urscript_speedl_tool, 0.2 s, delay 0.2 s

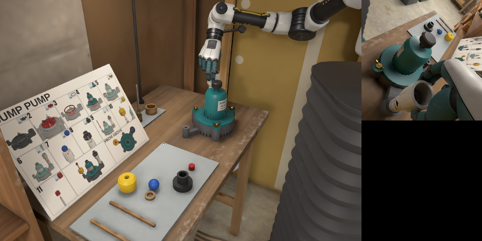R 128 445 1064, 0 100 1, -30 1 -95, 39, tips 11 21 124, 23 76 125, 6 74 124, -10 40 64, -21 39 58. Base. Camera 1410, 0 52 85, 100 0 0

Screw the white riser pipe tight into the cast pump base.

speedl(in_tool([0.005, -0.005, 0.000, 0.02, 0.03, 1.28]), a=5)
rq_move(193)
set_thumb([0.001, -0.038, 0.024])
set_index([0.005, 0.016, 0.005])
set_middle([-0.001, 0.009, 0.004])
set_ring([0.000, 0.000, 0.000])
set_little([0.000, 0.000, 0.000])
set_base([0.000, 0.000, 0.00])
